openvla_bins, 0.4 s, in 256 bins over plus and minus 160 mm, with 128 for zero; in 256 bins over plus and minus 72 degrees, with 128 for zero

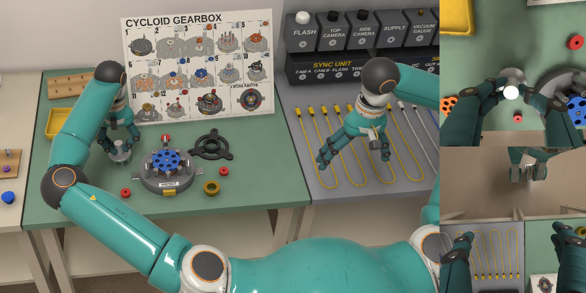R 299 27 1205, -4 69 72, -99 7 -12, 126, tips 0 -75 146, 12 74 147, -12 74 147. L -261 1 1403, -4 70 72, 100 0 6, 12, tips 0 15 145, 12 -16 147, -12 -12 146. Base. Camera 1081, 4 -69 -72

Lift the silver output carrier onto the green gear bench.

128 128 128 128 128 128 255 128 128 128 128 128 128 128 128 128 128 132 133 128 128 128 0 128 139 134 128 117 133 128 122 131 128 128 128
